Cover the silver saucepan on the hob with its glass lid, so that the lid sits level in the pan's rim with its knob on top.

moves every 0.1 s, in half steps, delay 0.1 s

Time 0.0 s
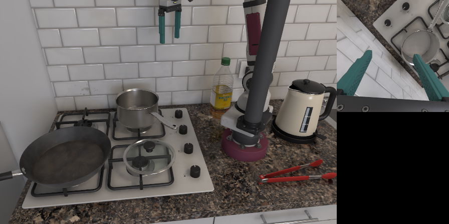C532 R504576495500600500438500421080

hold
R497506484
R491516458
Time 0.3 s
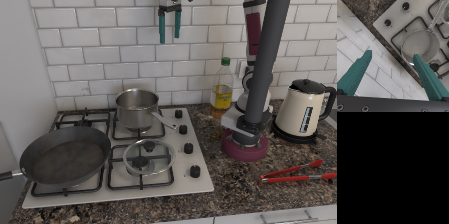C532 R504576495500600500438500421080

R486524436
R482530418
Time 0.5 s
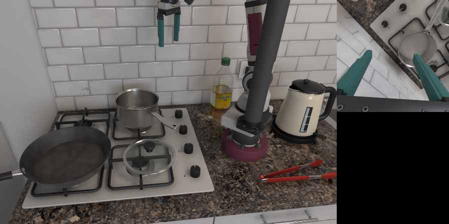C532 R503579489500600500438500421080

R481534410
R482536408
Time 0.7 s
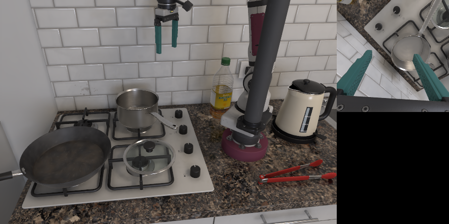C532 R501582480500600501438501421080

R482540408
R480542408
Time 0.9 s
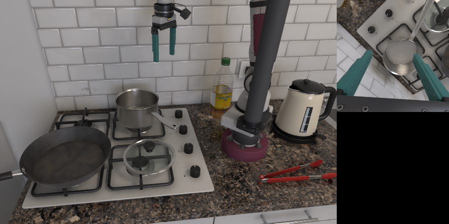C532 R499586470500600501438501421080

R480544408
R481544410
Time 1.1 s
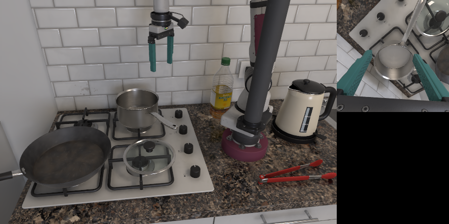C532 R496591460500600501438501421080

R482548412
R482552412
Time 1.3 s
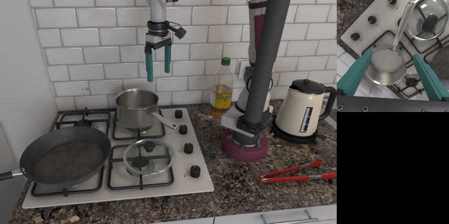C532 R494596450500600501438501421080

R481554415
R482558418
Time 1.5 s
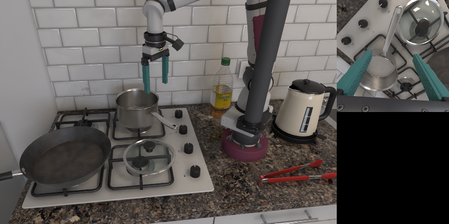C532 R492602441500600501438501421080

R484564422
R484568427
